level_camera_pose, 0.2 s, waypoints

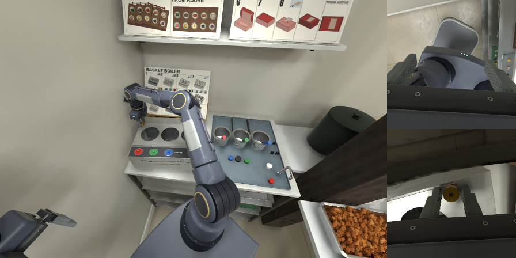R -318 606 595, -12 99 2, 22 1 97, 33. L -311 384 -4, 0 100 0, 40 0 92, 110. Base. Head -47 48. Camera 765, 0 75 67, 100 0 0
R420652399488599502522501597033 L422596249500600500540500592110 B500500500 E500500

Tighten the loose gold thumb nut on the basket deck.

R420652398489599502438492578033 B500500501
